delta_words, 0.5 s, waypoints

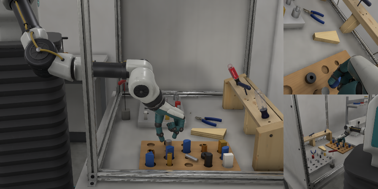R 83 466 964, 0 100 0, 88 0 47, 17, tips 15 24 124, 15 70 125, 6 43 74, -10 40 66, -21 39 59. Base. Camera 1315, 0 32 95, 100 1 0

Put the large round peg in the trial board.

R right 2 down 16 tipaway 0 open 1t500500500i500500500m500500500r500500500l501500500 B500500500
